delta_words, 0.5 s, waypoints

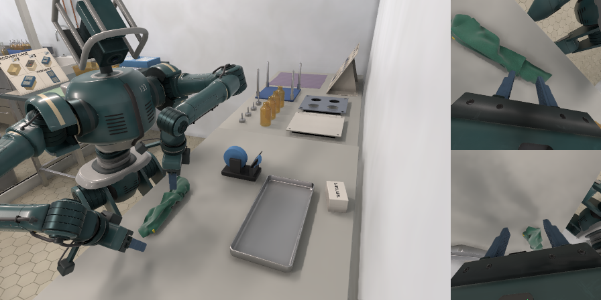R -263 524 516, 23 82 52, -91 0 41, 70. L -175 479 715, -14 97 21, -1 -22 98, 44. Base. Camera 1440, -2 48 88, 100 5 0

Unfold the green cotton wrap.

R right 0 L left 21 down 4 near 5 tipnear 10 cw 18 tipright 4 open 4
